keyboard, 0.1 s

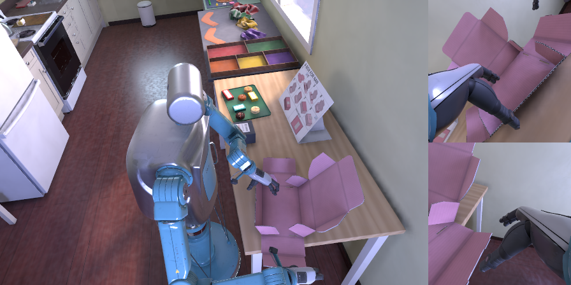R 216 1086 414, 7 89 46, 99 -1 -13, 96, tips 15 -13 123, 21 105 125, 4 106 126. L 116 1053 753, 1 100 7, -97 0 24, 96, tips 15 12 123, 21 -105 125, 4 -106 125. Base. Camera 1166, -6 70 71, 100 9 0

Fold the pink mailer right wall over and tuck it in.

L> f8 s2 j1
